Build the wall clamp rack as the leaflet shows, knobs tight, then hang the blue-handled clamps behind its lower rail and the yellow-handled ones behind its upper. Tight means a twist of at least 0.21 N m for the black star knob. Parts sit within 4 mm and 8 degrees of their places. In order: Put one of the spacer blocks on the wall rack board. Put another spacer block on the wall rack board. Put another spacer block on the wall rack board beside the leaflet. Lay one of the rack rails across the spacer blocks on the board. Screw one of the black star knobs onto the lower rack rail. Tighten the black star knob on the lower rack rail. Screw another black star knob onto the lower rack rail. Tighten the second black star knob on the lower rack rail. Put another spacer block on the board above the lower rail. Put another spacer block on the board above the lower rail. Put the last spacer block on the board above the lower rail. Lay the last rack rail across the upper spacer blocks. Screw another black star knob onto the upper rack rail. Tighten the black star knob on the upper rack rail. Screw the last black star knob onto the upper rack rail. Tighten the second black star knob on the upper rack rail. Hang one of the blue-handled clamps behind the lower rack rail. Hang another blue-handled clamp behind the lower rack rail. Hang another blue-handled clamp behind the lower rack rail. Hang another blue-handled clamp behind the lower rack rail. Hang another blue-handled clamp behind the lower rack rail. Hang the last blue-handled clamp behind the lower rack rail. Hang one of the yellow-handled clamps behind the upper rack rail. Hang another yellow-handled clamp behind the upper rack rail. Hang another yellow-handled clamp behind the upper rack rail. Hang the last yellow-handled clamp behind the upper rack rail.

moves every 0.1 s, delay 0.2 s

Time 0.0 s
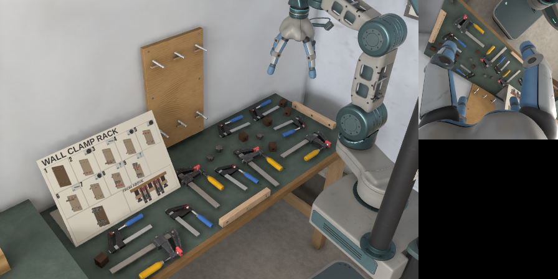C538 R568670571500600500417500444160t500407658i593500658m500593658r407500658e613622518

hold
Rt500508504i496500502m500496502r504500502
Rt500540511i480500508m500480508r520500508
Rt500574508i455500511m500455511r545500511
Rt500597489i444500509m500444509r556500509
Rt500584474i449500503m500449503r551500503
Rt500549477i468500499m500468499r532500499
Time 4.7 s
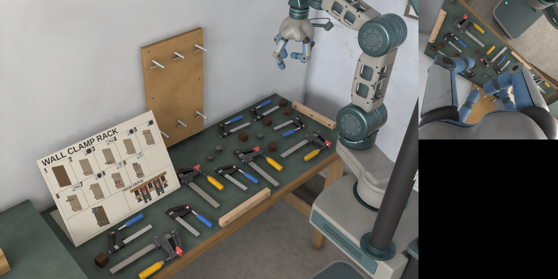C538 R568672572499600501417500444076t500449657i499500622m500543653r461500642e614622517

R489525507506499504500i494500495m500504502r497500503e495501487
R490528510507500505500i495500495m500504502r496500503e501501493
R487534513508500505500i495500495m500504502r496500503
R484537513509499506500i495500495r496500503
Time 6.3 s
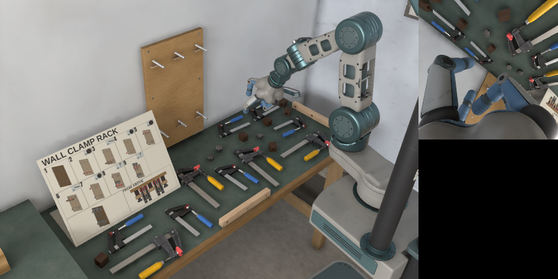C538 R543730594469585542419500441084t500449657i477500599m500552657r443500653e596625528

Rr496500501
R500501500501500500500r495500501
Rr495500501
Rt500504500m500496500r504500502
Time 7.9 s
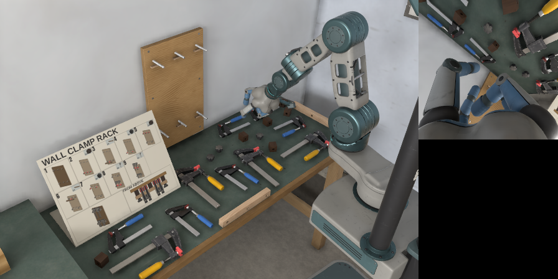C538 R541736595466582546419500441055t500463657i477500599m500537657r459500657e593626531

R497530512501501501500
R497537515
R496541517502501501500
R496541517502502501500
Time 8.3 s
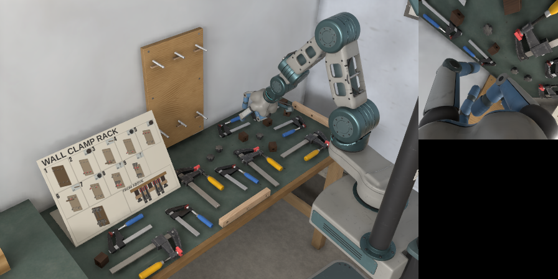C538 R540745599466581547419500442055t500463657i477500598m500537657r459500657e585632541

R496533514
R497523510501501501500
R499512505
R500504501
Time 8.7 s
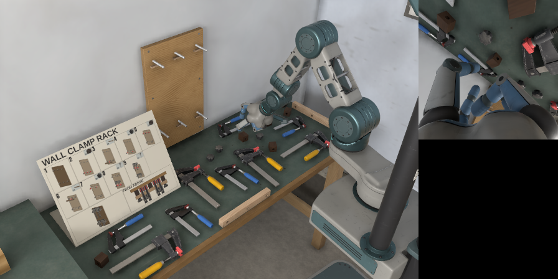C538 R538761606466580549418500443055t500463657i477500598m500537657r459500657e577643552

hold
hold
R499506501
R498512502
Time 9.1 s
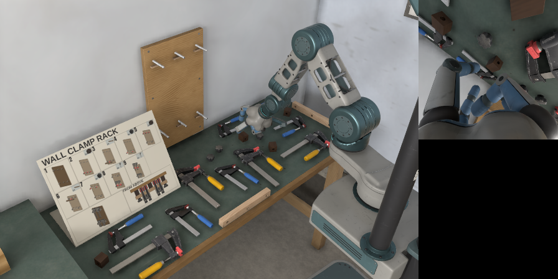C538 R538763607466580550417500444055t500463657i477500598m500537657r459500657e577644552

R498520502500501500500
R498524503
R498522503
R499516502500501500500
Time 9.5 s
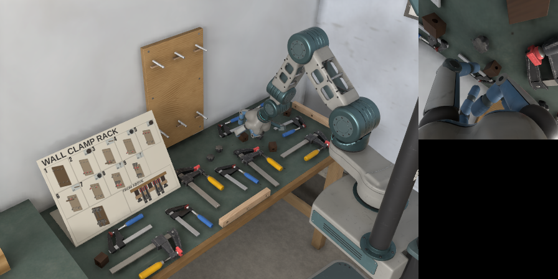C538 R538770608466580550417500444055t500463657i477500598m500537657r459500657e573650556

R500508500
R500502500
hold
hold
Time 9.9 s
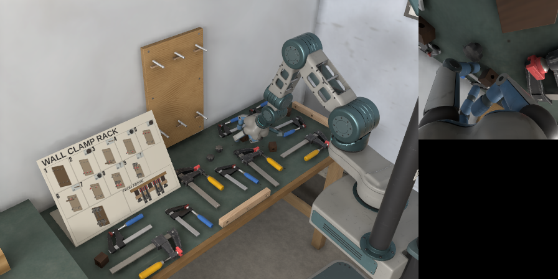C538 R537775608467580550417500445055t500463657i477500598m500537657r459500657e572654558

Rt500503501m500497501
hold
Rt500503501
Rt500504501m500497501
hold
Rt500504501m500497501
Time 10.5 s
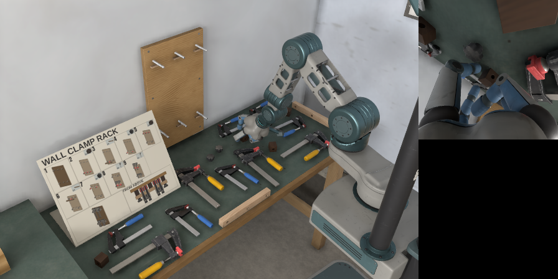C538 R537775608467580550417500445047t500468659i477500598m500533659r459500657e572653558

Rt500504501
Rm500497501
Rt500504501
Rt500504501m500497500
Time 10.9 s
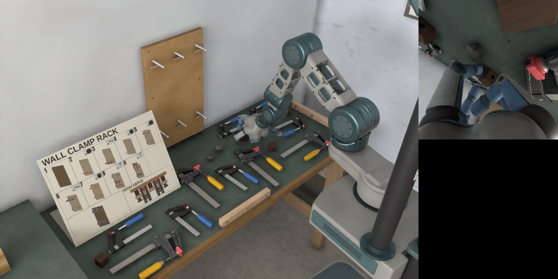C538 R537775608467580550417500445040t500472660i477500598m500531660r459500657e572653558

Rm500497500
Rt500504500
Rt500505500m500497500
Rt500506499m500497500
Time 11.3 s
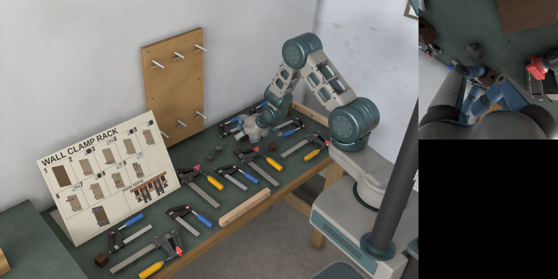C538 R537775608467580550417500445033t500476661i477500598m500528660r459500657e572653558

Rt500507499
Rt500507498m500497500
Rt500508498
Rt500509497m500497500
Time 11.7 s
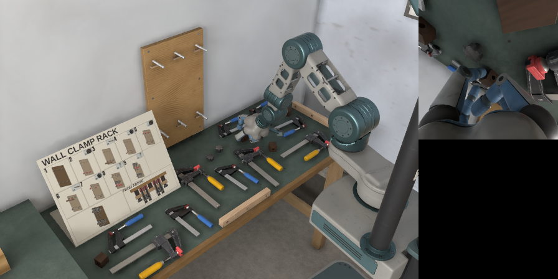C538 R537774608467580550416500445025t500482660i477500598m500527660r459500657e572653558

Rt500509496
Rt500511495
Rt500511495
Rt500511495
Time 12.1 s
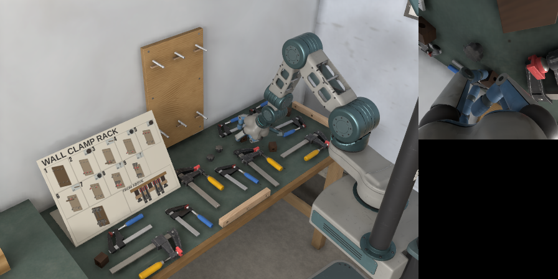C538 R537774608467580550416500445023t500487659i477500598m500530662r459500657e572653558

hold
hold
R499491500
R498480499
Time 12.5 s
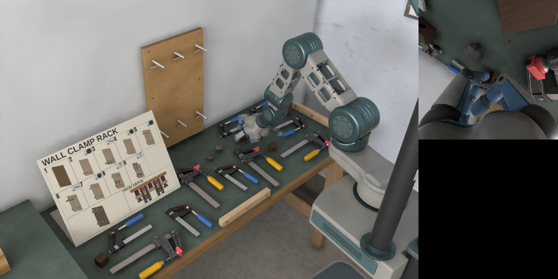C538 R537774608467580550416500445023t500491657i477500598m500533663r459500657e572653558

R495468498500499500500
R489463495500497500500
R478466491500496500500
R468474488500495500500
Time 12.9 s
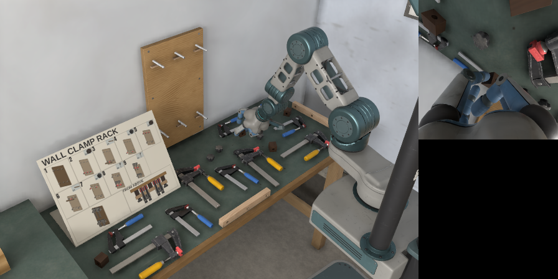C538 R535762607466580550418500443023t500492657i477500598m500534663r459500657e575644552

R461480486500495500500
R461484485500495500500
R460487483500495500500
R460490481500495500500
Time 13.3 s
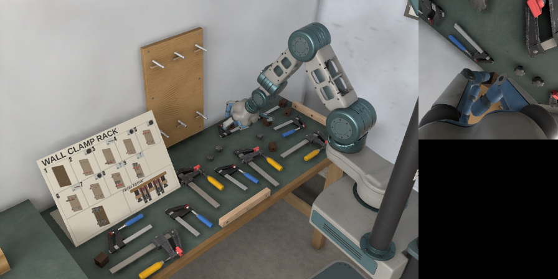C538 R520753602462580547422500438023t500492657i477500598m500534663r459500657e571640543

R460491480500496500500
R460491479500497500500
R460493478500497500500
R462495478501497500500
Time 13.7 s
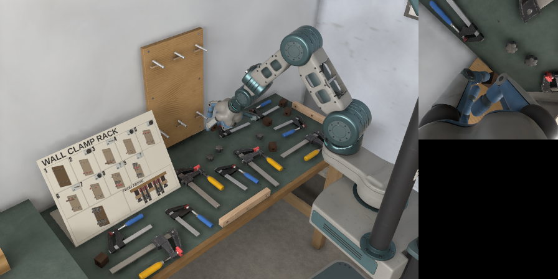C538 R500748592459580544426500433023t500492657i477500598m500534663r459500657e564640536

R470496481501497500500
R478498486
R489499493500499500500
hold
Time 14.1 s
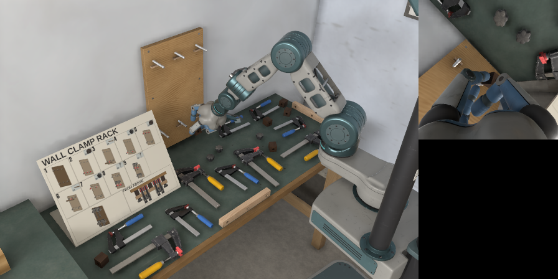C538 R489747585458580543428500430023t500492657i477500598m500534663r459500657e557642531

hold
hold
R499501501499499502500
R499501503497498504500
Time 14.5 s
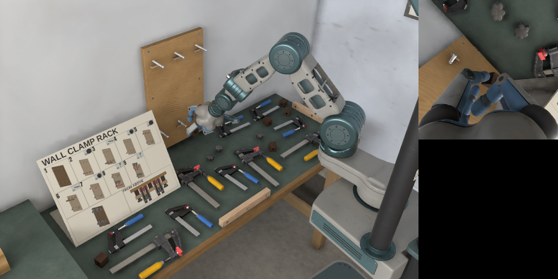C538 R488747585458580543429500430023t500492657i477500598m500534663r459500657e556642530

R499501506496497505500
R498501507495495506500
R497501507494495507500
R498501507494495507500
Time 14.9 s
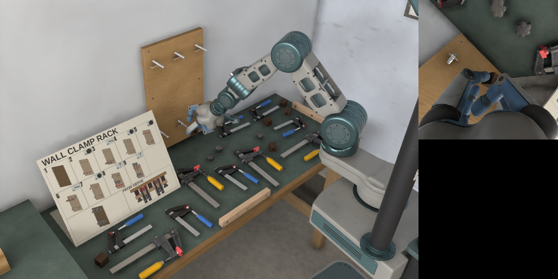C538 R487748587451579537432492427023t500492657i477500598m500534663r459500657e559643535

R498501505496496506500
R498501504497497504500
R499501502498498502500
hold
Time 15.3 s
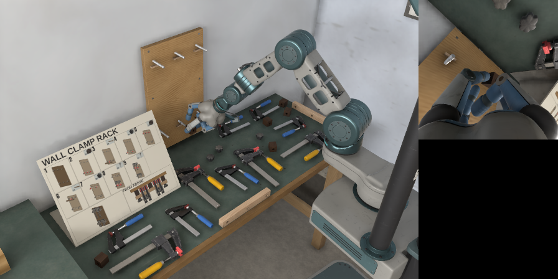C538 R486748589443577529437482424023t500492657i477500598m500534663r459500657e563645542

hold
hold
hold
hold
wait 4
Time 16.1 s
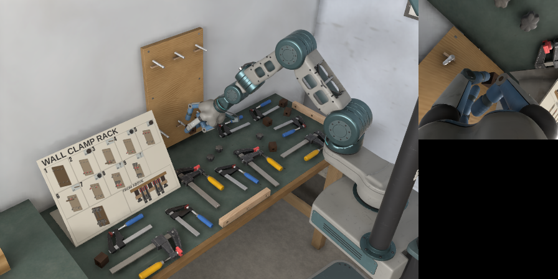C538 R486748589442577528438481424023t500492657i477500598m500534663r459500657e563645543

R500500501
R499501502500501500500
R498501503
R497501503
R498500503
R498500503
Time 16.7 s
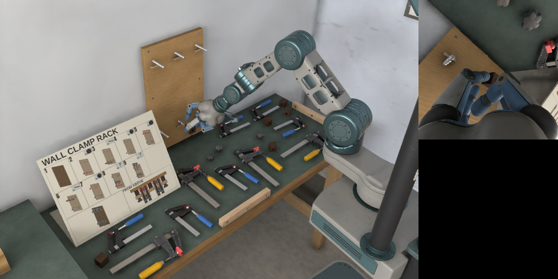C538 R485749590442576529437481424023t500492657i477500598m500534663r459500657e562646543

R497500504
R496500505
R496500505
R496499505
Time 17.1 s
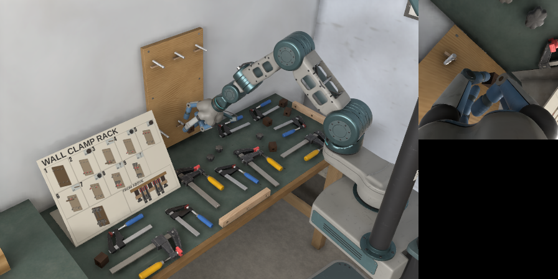C538 R484749592442577528437481424023t500492657i477500598m500534663r459500657e562647544

R496500505
R496500505
R497499504
R497499504
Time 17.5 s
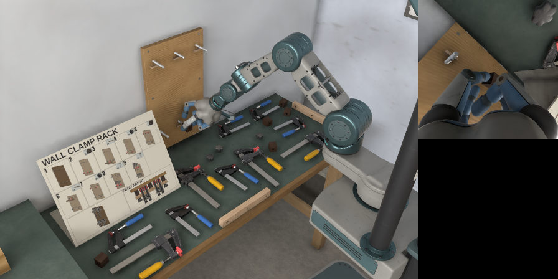C538 R482749594442577528437481424023t500492657i477500598m500534663r459500657e561648545

R498500503
hold
hold
hold
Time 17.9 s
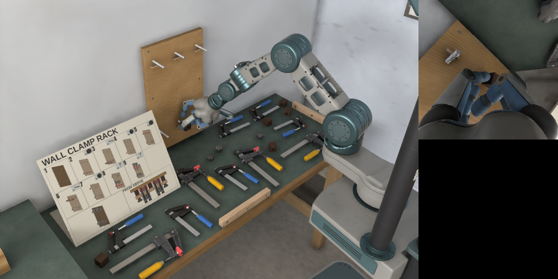C538 R481749595442577529437481424023t500493657i477500598m500534663r459500657e561649545

R501500500502500501500
R501500500505501504500
R501500500506501507500
R501500500507501507500
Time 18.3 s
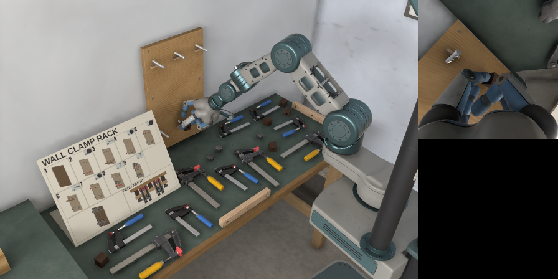C538 R481749595440573532438482424023t500493657i477500598m500535663r459500657e560649544

R501501500507501507500
R500501500507501507500
R500501500507501507500
R500501500507501507500
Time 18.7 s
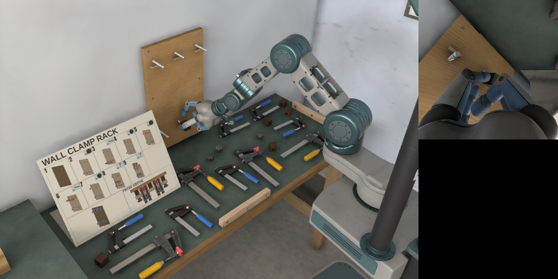C538 R481749595434564539438483423023t500493656i477500598m500535663r459500657e560649544

R500501500507501507500
R500501500507500507500
R500501500507500507500
R499501501507501507500
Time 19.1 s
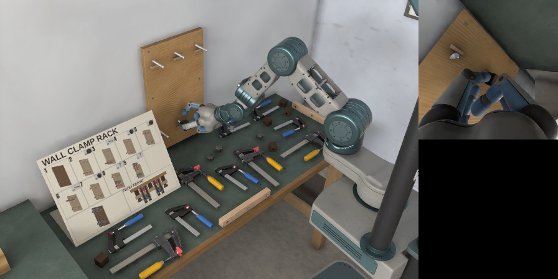C538 R481749595428553546439485422022t500494656i477500598m500535663r459500657e558652545

R499501501507501508500
R499502501507501508500
R499502501507501507500
R498501501507501507500
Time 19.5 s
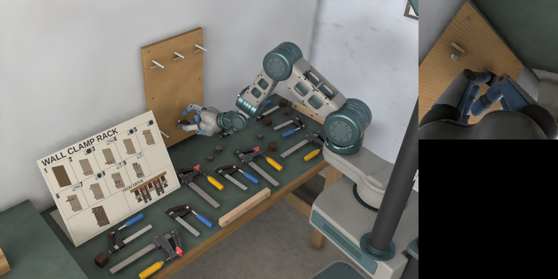C538 R480749596424538552440487421020t500494656i477500598m500534663r459500657e554657545

R499501502507501507500t500494502
R499502502507501507500t500492503
R498502502507501507500t500491504
R499502503507501507500t500493503
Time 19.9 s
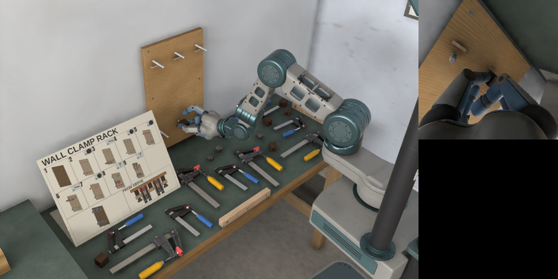C538 R479749596421525556440489420023t500489658i477500598m500530662r459500657e550664546

R500502504506501506500t500501500
R500500500500500500500t500504498
Rt500505498
Rt500504498
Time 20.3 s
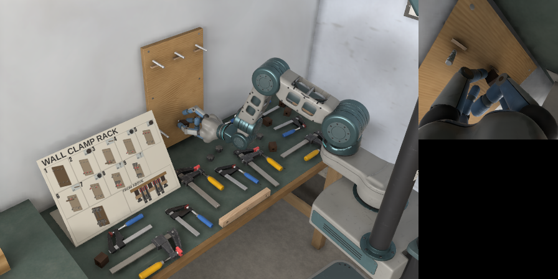C538 R478749597420518557441490420023t500487659i477500598m500529662r459500657e548669546

Rt500506497
Rt500508497
Rt500508497
R500499500501500498500
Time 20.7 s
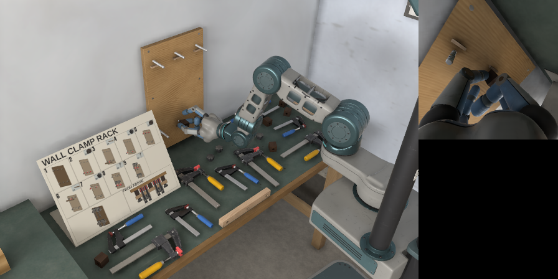C538 R479749597420519557440490420021t500490658i477500598m500530662r459500657e548668546

R499499500504500495500t500506497
R498498500506500493500t500505497
R498499500506500493500t500503497
R499498501506500493500t500502498
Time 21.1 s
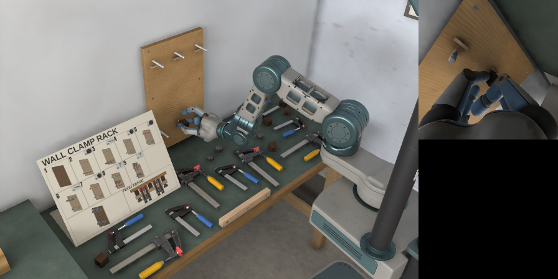C538 R479749597421521558440498420021t500492657i477500598m500531663r459500657e547667544

R498498501506500493500
R498499501505501495500
R498500502
R498500503500500499500
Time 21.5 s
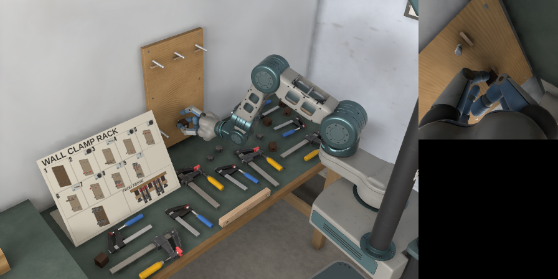C538 R478749597424524560440510420021t500491657i477500598m500531662r459500657e546665542

R498500503
R498500503
R497500502
R497500502
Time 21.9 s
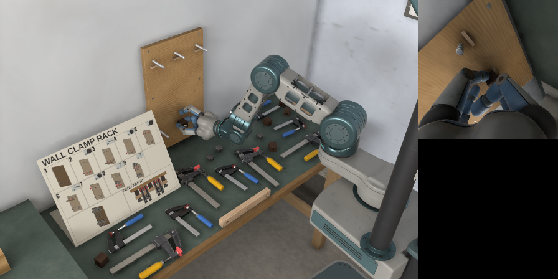C538 R477749598424524560441510420021t500491657i477500598m500531662r459500657e546665542

R497500502
R500500500
Rt500499501
Rt500499502
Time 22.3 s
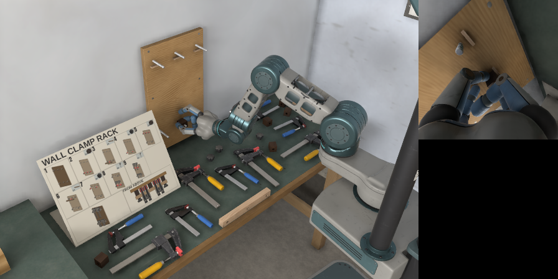C538 R477749599424524560441510420021t500491657i477500598m500531662r459500657e546665542

Rt500500501
hold
Rt500503499
Rt500505498
R500501500502500501500
R500501499504500503500
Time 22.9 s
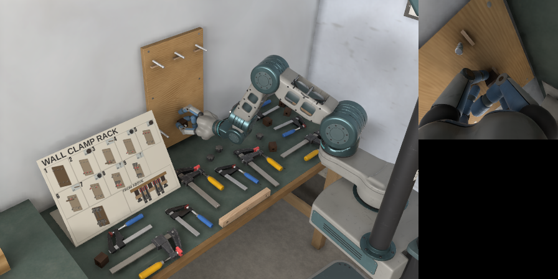C538 R477749598424524560441510420022t500489659i477500598m500530662r459500657e546665542

R501501499505500505500
R502501499505500505500t500501498
R501501499505500505500t500500499
R500501499505501505500
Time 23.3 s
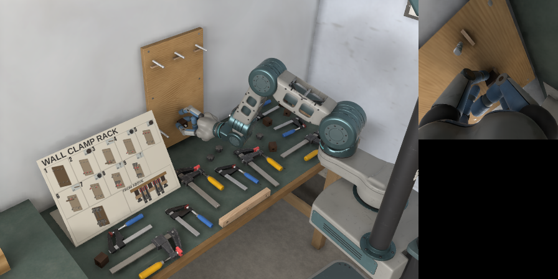C538 R477749598422516561440512421022t500490658i477500598m500530662r459500657e544670542

R500501500506501505500t500502498
R500500500506500505500t500504497
R501500500504500503500t500506497
hold
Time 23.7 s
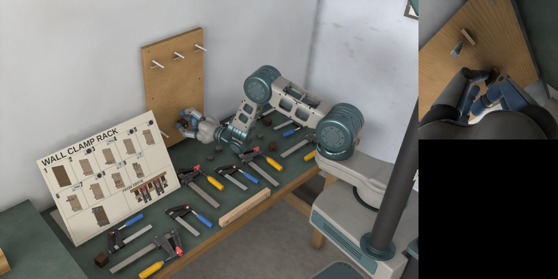C538 R477749598422507562439514422022t500488658i477500598m500529662r459500657e540676542

R500500500
hold
hold
hold
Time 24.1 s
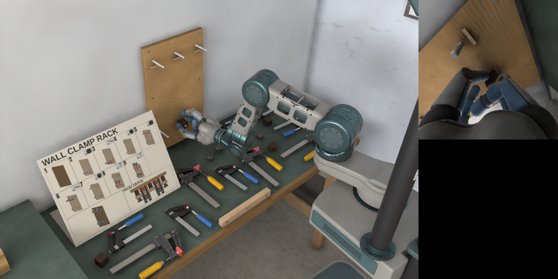C538 R477749598422504562439515422021t500490657i477500598m500530662r459500657e540677542

R500500500499500502500
R500500500498500503500
R500501500497500504500
R500501501497500504500
R499500501497500503500
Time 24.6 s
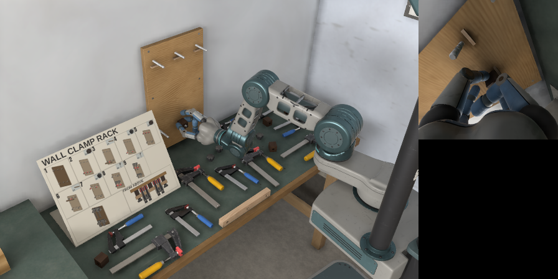C538 R477749598422503562438512422021t500490657i477500598m500530662r459500657e540678542

R499499502
R499500502
R498500502
R498500502
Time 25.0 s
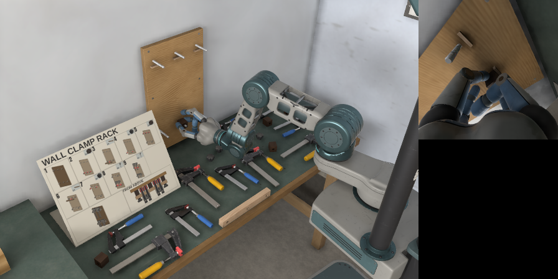C538 R477749599422502562438507422021t500490657i477500598m500530662r459500657e541679542

R498500502
R498500503
hold
R499499502
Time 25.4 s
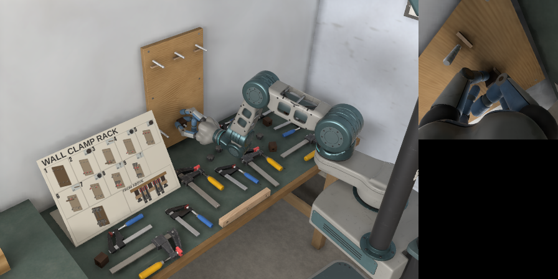C538 R476749599422502562438507422021t500490657i477500598m500530662r459500657e541679543

R499500502
R499500502
Rt500500501
R499500501
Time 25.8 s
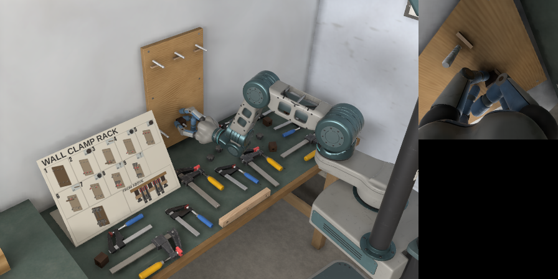C538 R475749600422502562438507422021t500491657i477500598m500530662r459500657e541679543

R500500500t500501501
Rt500501501
hold
Rt500501499
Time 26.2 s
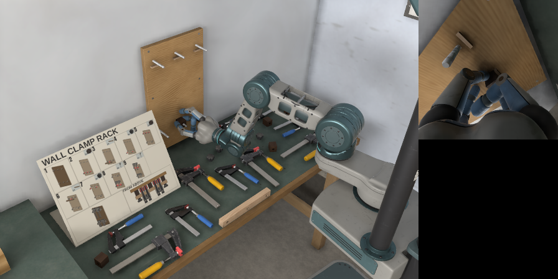C538 R475749600422502562438507422021t500490658i477500598m500530662r459500657e541679543

hold
Rt500500499
Rt500500498
Rt500496500m500504500
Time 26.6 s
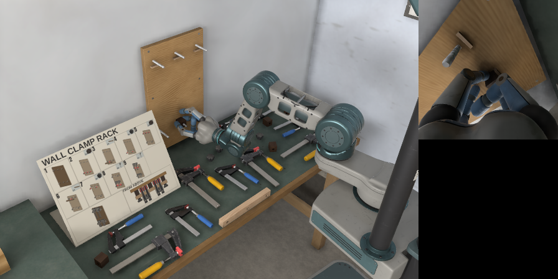C538 R475749600422502562438507422021t500490658i477500598m500530662r459500657e541679543

Rt500496500m500503500
Rt500496500
Rm500504500
Rt500496499m500502500
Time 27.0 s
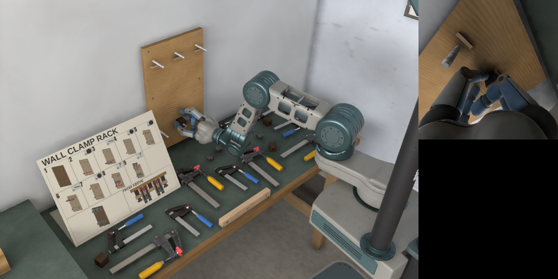C538 R475749600422502562438507422026t500488657i477500598m500533662r459500657e541679543

hold
Rt500496500
Rt500493502
Rt500490504
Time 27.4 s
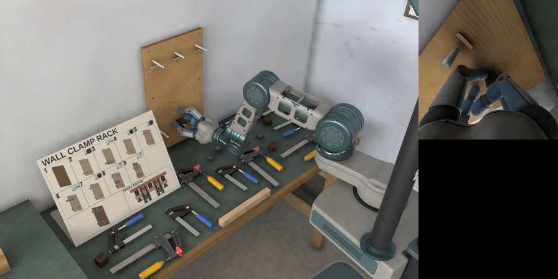C538 R475749600422502562438507422032t500484656i477500598m500535662r459500657e541679543

Rt500489504
hold
hold
Rt500495503
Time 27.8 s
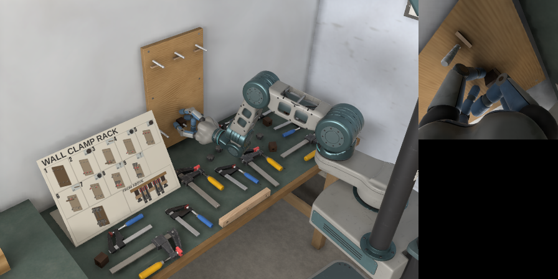C538 R475749599422503562438507422037t500479657i477500598m500535662r459500657e541679543

R501500501t500498502
R506500495t500500502
R512499487499501499500
R519498480497503498500t500502499m500503499
R522498477495506497500
